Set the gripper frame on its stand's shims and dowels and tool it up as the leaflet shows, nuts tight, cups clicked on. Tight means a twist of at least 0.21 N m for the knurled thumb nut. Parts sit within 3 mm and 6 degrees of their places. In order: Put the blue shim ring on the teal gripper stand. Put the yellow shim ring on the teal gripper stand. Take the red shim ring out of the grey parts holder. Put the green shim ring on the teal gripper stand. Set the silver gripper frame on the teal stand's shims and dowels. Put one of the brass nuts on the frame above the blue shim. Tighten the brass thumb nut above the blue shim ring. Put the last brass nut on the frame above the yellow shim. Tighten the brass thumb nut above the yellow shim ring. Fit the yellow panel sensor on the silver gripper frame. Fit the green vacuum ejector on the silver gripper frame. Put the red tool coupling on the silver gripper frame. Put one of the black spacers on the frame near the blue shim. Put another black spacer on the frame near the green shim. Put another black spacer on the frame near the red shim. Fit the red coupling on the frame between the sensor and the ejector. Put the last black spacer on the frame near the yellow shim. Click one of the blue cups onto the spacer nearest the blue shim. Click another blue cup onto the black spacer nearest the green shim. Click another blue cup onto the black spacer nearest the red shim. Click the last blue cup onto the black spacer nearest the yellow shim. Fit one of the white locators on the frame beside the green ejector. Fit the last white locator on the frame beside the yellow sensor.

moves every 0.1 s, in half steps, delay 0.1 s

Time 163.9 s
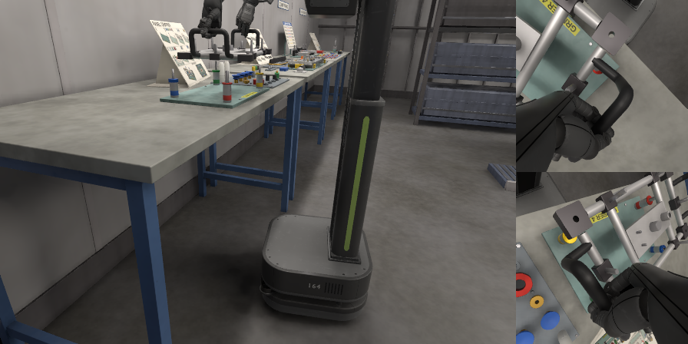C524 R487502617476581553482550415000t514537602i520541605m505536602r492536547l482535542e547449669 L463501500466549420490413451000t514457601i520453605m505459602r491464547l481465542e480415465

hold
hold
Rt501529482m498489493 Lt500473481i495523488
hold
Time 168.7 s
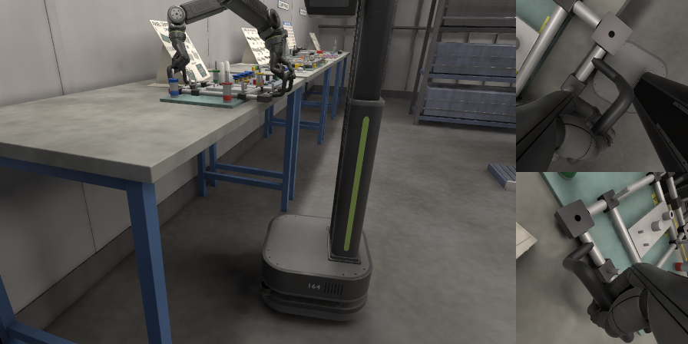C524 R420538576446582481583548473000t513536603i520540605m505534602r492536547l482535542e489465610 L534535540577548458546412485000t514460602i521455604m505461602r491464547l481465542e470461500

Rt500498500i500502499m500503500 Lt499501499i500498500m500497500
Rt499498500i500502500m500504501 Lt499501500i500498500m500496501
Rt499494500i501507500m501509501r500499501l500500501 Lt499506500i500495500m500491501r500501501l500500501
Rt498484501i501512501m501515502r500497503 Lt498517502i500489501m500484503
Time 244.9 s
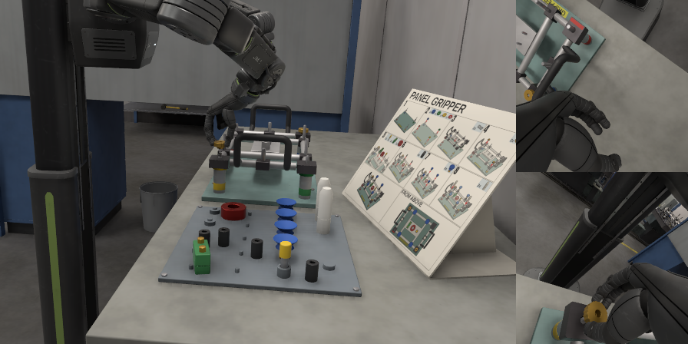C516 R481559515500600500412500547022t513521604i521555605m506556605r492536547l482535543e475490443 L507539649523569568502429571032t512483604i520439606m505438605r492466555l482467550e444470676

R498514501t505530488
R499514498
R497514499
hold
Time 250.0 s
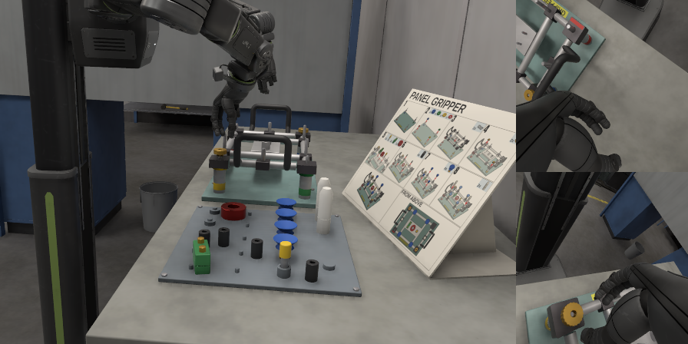C516 R484554518507599491442511581038t513514605i520565605m505565605r492534555l482533550e470487438 L507539649523569568502429571032t512483604i520439606m505438605r492466555l482467550e444470676

R504492511494456494500
R507494512494456494500
R507494512496456493500e539488535
R507496512496456493500
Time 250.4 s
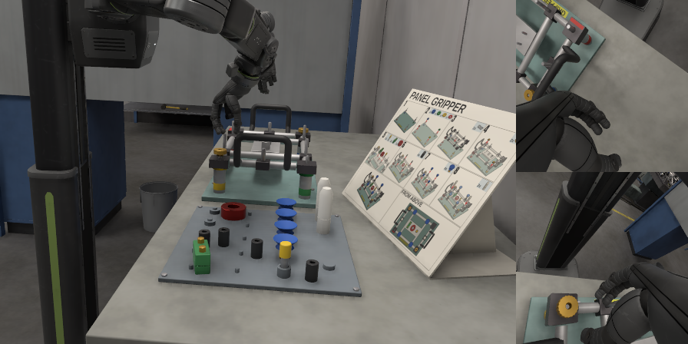C516 R486552520514599490421517560038t513514605i520565605m505565605r492534555l482533550e479486445 L507539649523569568502429571032t512483604i520439606m505438605r492466555l482467550e444470676

R506496510496456493500
R507498512496456493500e536484537
R507498512496454493500e538478540
R507498512496454493500e535468544 Le502498499
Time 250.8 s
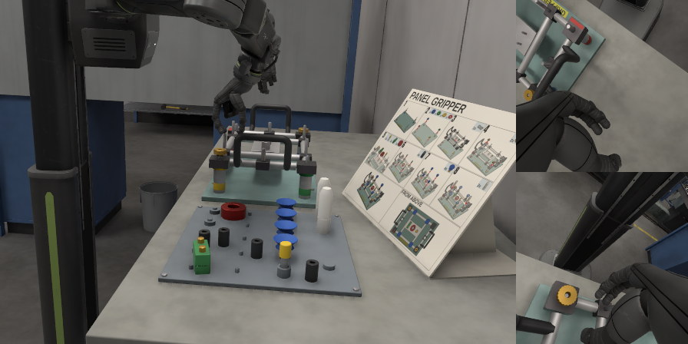C516 R488552523520598493409521536038t513514605i520565605m505565605r492534555l482533550e485483452 L507539649523569568502429571032t512483604i520439606m505438605r492466555l482467550e444470676

R506500510498456492500e532464542
R506500510498456492500e528472539
R506502510499456491500e524476537
R506506510499456491500e523476540
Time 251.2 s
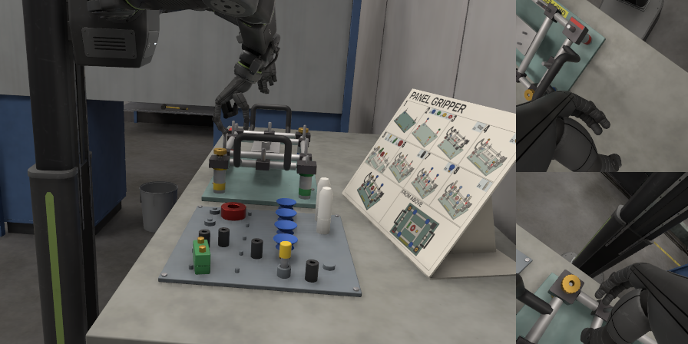C516 R489552525525597497404525513038t513514605i520565605m505565605r492534555l482533550e489479457 L507539649523569568502429571032t512483604i520439606m505438605r492466555l482467550e444469676

R507506508499456491500e521478539
R504508507500456493500e518486534
R503510505500456493500
R501510502501464495500
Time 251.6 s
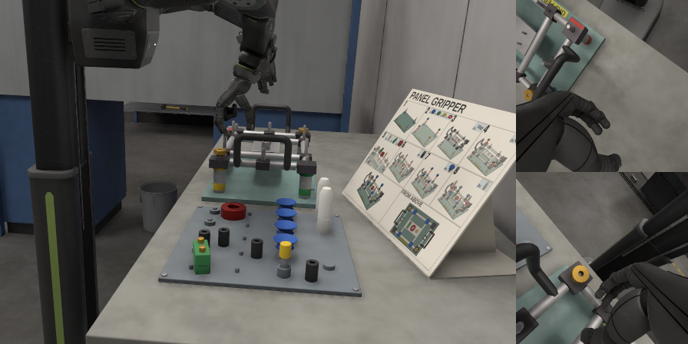C516 R491554527530595504405530487038t513514605i520565605m505565605r492534555l482533550e492475463 L507539649523569568502429571032t512483604i520439606m505438605r492466555l482467550e444470676

R499508498501474495500
R496504498501486497500
R497502499
R497500499500498500500
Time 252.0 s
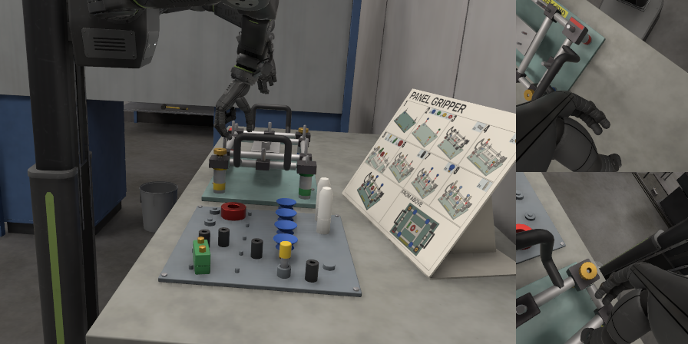C516 R491555527531595509409532474038t513514605i520565605m505565605r492534555l482533550e493475465 L507539649523569568502429571032t512483604i520439606m505438605r492466555l482467550e444469676

R499500498
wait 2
Rt513506500i501509500m500504501r500500501
Rt534522494i502526496m500514502r500498512l500499505
Rt544540481i503546484m499543496r497520539l497506525
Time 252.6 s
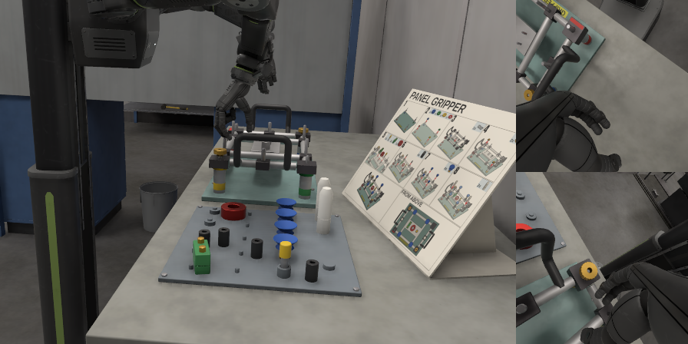C516 R491555527531595509409532473039t519517605i520569606m505567606r492534556l482533550e493475466 L507539649523569568502429571032t512483604i520439606m505438605r492466555l482467550e444469676

Rt532554468i502542480m499556483r494562541l489534537
Rt502556461i501527483m498543482r494588513l483565519
Rt487539473m499521486l485560501
Rt490516488i500506494m499507494r500526488l494532492
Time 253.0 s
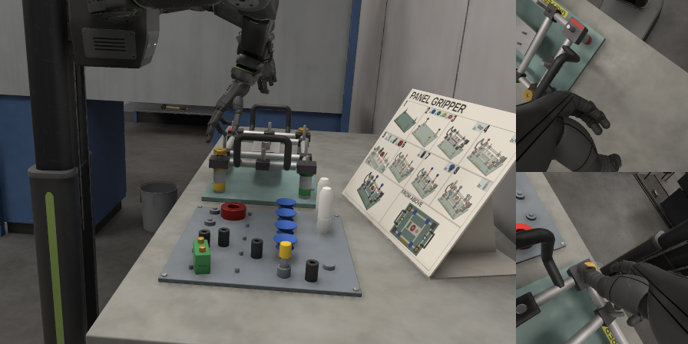C516 R491555527531595509409532473036t561568576i523614588m504620595r486587602l471562588e493475466 L507539649523569568502429571032t512483604i520439606m505438605r492466555l482467550e444469676

Rt495503500i500501500m500497502r500503497l499510494
Rt497493509i501494505m500457517r501478512l501495503
Rt491488513i502482514m501417499r504435506l506466509
Rt482484513i502479515m501418465r506418474l514438491
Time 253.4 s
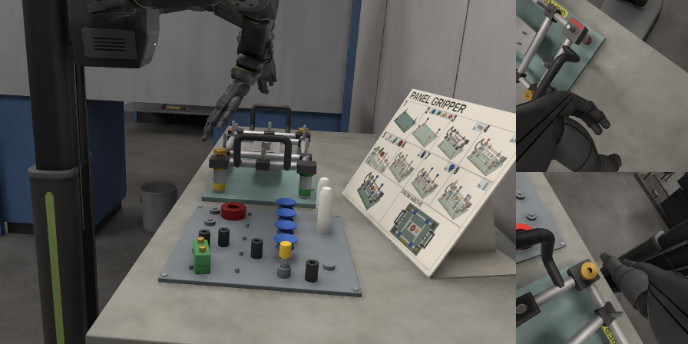C516 R491555527531595509409532473020t549584567i523617586m504615597r486612591l466596579e493475466 L507539649523569568502429571032t512483604i520439606m505438605r492466555l482467550e444469676

Rt480488508i501484510m500450451r505439453l514443467
Rt483496501r502477455l513470459
Rt490495500l506495475
Rt493494500i500498501m500500494r500501493l501500493
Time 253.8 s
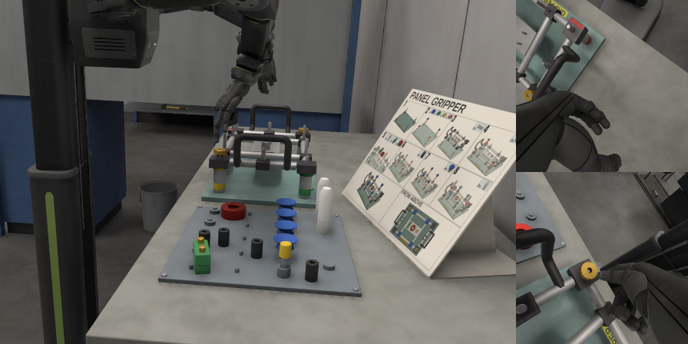C516 R491555527531595509409532473000t534573580i525596600m505533560r492531557l481531556e493475466 L507539649523569568502429571032t512483604i520439606m505438605r492466555l482467550e444469676

R497500499t497493497i500497502r500501497l500501497
R497508499t499490500l500500498
R495516499t500495501
R496524498
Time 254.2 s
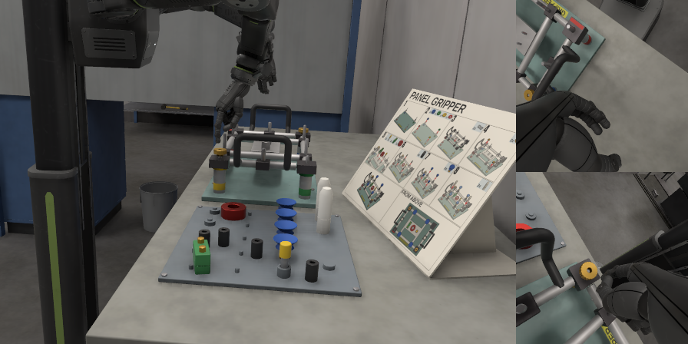C516 R491555527531595509409532473000t528568579i524593602m505533554r492532549l482532547e493476466 L507539649523569568502429571032t512483604i520439606m505438605r492466555l482467550e444469676

R498526497t500499500
R509518495
R517510490
R530502480
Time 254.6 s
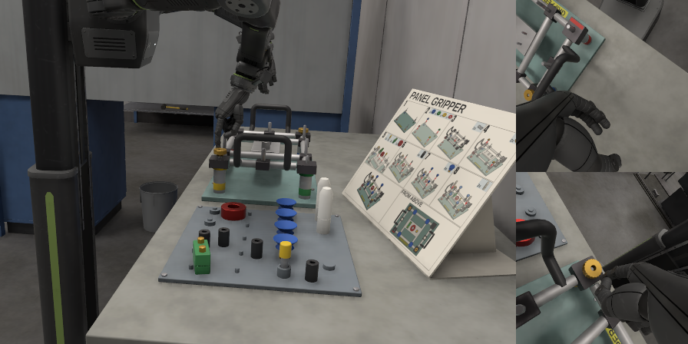C516 R491560527531595509409532473000t527566579i524592602m505533554r492532549l482531546e494478466 L507539649523569568502429571032t512483604i520439606m505438605r492466555l482467550e444469676

R532500467
R525498455
R505500446i503500499
R480500451i503504498e478492467
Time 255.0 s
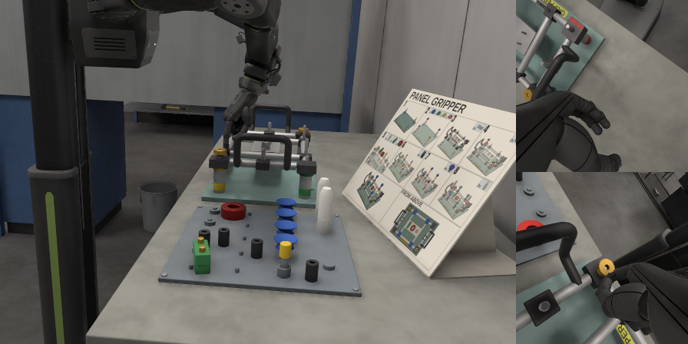C516 R496560523531595509409532474000t527566579i521590603m505533554r492532549l482531546e492478463 L507540649523569568502430571032t512483604i520439606m505438605r492466555l482467550e444469676

R459500466i503505498
R449498493i503505498
R452498517i502505498
R471498538i500502499
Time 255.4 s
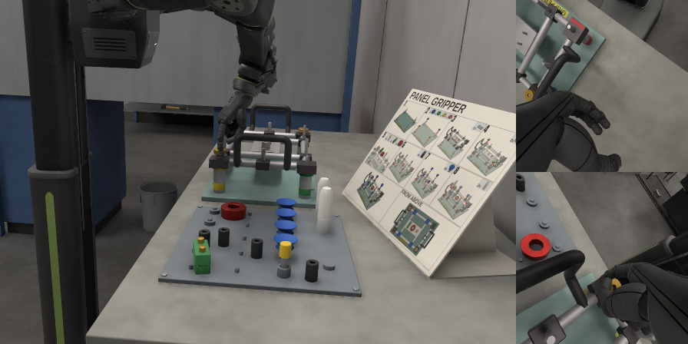C516 R492560516531595510409533473000t527566579i525592602m505533554r492532549l482531546e489477457 L507539648523569568502429571032t512483604i520439606m505438605r492466555l482467550e444469676

R492500546i499500500
R517500541i498498501
R535500528i498497501
R545500506i498496502
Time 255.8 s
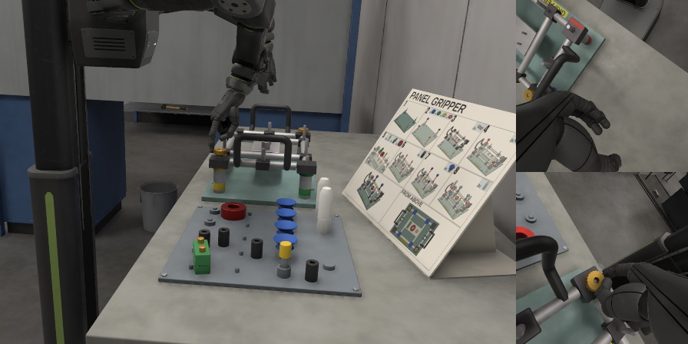C516 R489560523531595509409532473000t527566579i526597600m505533554r492532549l482531546e492478463 L507539649523569568502429571032t512483604i520439606m505438605r492466555l482467550e444469676

R544500481i500493503
R529500459i501492504
R510500446i505493503e477490460
R483502447i507497501
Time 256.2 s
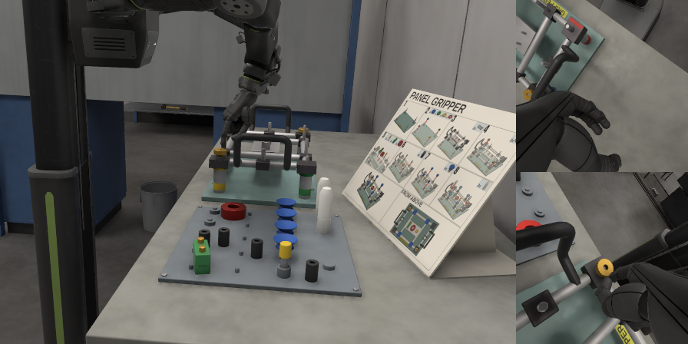C516 R496560523531595509409532474000t527566579i516592602m505533554r492532549l482531546e492479463 L507540650523569568502430571032t512483604i520439606m505438605r492466555l482467550e444469676

R460500463i505501499
R448500491i505504499
R451498515
R470498539i501503499
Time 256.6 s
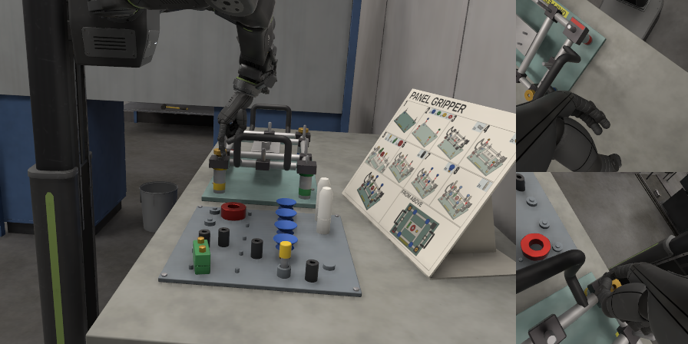C516 R491560517531595510409533473000t527566579i527589603m505533554r492532549l482531546e489478458 L507539648523569568502429571032t512483604i520439606m505438605r492466555l482467550e444469676

R492500549i500501499
R518500543i498502499
R538500529i499498501
R547500505i498494503
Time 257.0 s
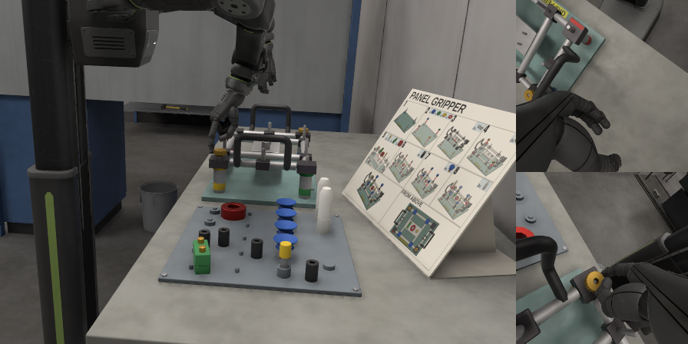C516 R489560523531595509409532473000t527566579i528597599m505533554r492532549l482531546e492479463 L507539649523569568502429571032t512483604i520439606m505438605r492466555l482467550e444469676

R545500483i498490504e495496491
R531500458i501488505e484490472
R511500445i506492503
R484502445i509496501
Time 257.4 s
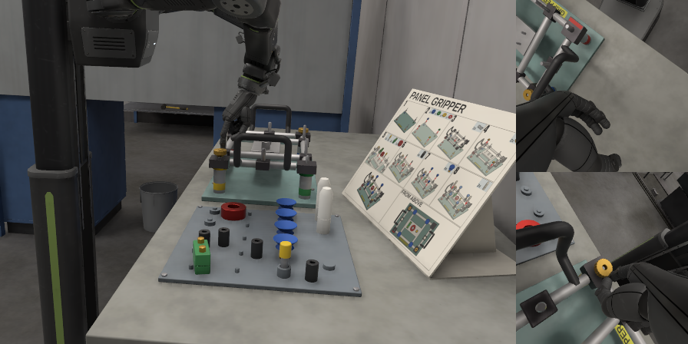C516 R496560524531595509409532474000t527566579i517592602m505533554r492532549l482531546e492478463 L507540650523569568502430571032t512483604i520439606m505438605r492466555l482467550e444469676

R462500462i504499500
R449500493i503503499
R453498518i500504499
R471500538i499504499
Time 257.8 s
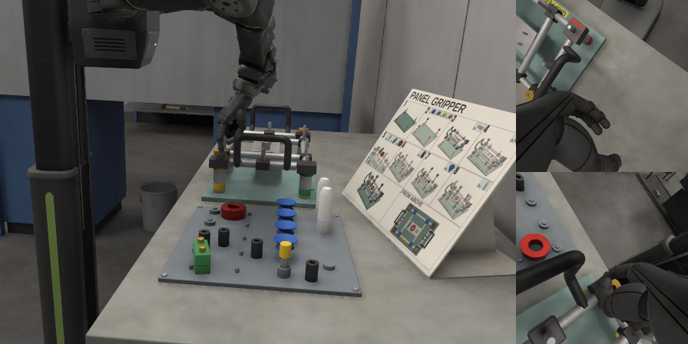C516 R492560516531595510409533473000t527566579i526587603m505533554r492532549l482531546e488478457 L507539648523569568502429571032t512483604i520439606m505438605r492466555l482467550e444470676

R493500548i498503499
R518500543i498501500
R536498530i497499501
R545498506e506494510
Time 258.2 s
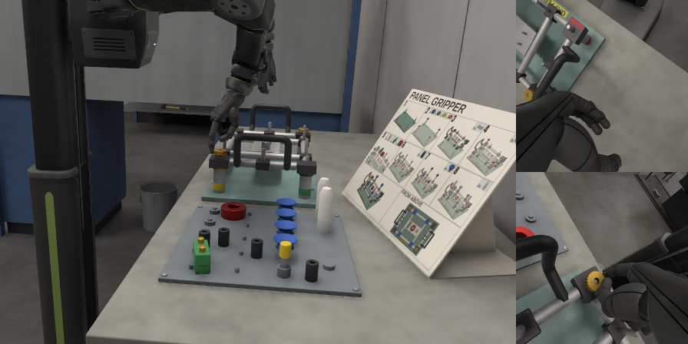C516 R490560524531595509409532473000t527566579i525598599m505533554r492532549l482531546e493479464 L507539649523569568502429571032t512483604i520439606m505438605r492466555l482467550e444469676

R544500481i499494503
R529500459i501495502
R510500446i504493503
R485502446i509494502
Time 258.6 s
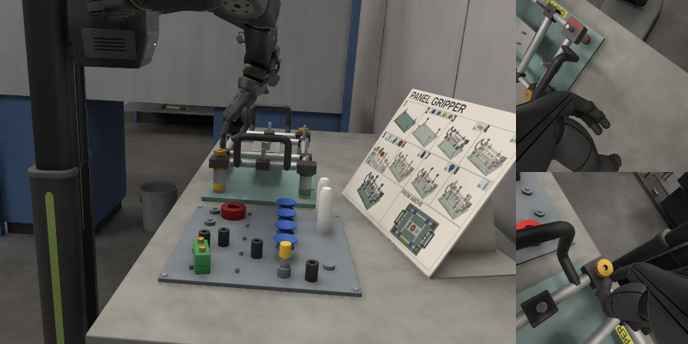C516 R496560523531595509409532474000t527566579i514591602m505533554r492532549l482531546e491478461 L507540650523570568502430571032t512483604i520439606m505438605r492466555l482467550e444470676

R461502458i509500500
R450502486
R448500514i505508498
R467500538i503508498
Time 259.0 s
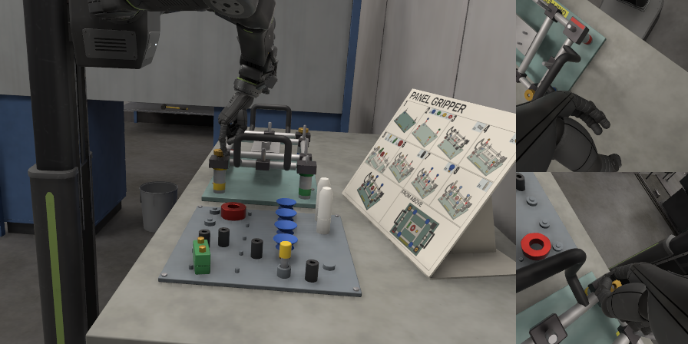C516 R491561516531595510409533473000t527566579i526585604m505533554r492532549l482531546e489479457 L508539648523569568503429571032t512483604i520439606m505438605r492466555l482467550e444470676

R488498551i502506498e528500544
R517500545i500503499e526500545
R535500533i499500500e519496533
R535500524i497498501
